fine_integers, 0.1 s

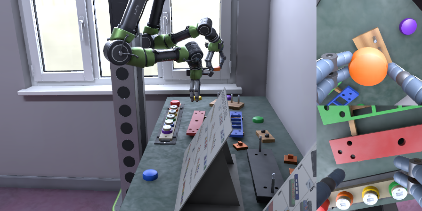R 228 -75 127, 0 1 -100, -15 -99 -1, 64, tips 0 -41 146, 12 40 146, -12 40 147. L 328 201 216, 0 0 -100, 82 58 0, 43, tips 0 30 145, 12 -29 146, -12 -30 147. Base. Camera 278 -1612 557, -15 94 -29, 99 14 -5
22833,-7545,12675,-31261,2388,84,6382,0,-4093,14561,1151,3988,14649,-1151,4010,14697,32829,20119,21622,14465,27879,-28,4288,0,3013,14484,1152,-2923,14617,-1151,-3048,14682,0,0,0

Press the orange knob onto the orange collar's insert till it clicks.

24937,-10843,11662,-31089,4574,4,6389,0,-4086,14566,1152,4044,14659,-1152,4004,14704,32846,20121,21621,14496,27878,-11,2772,0,1576,14133,1151,-1732,14352,-1151,-1729,14374,-12,-1,-1
